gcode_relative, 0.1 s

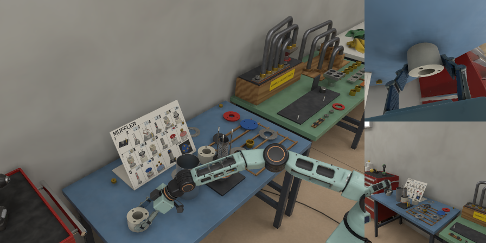R 710 524 41, 45 53 -72, -76 65 0, 87. Base. Camera -68 1009 1144, 60 -57 -57, -69 -73 0

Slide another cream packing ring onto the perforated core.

G91 G1 X-0.5 Y-1.9 Z8.7
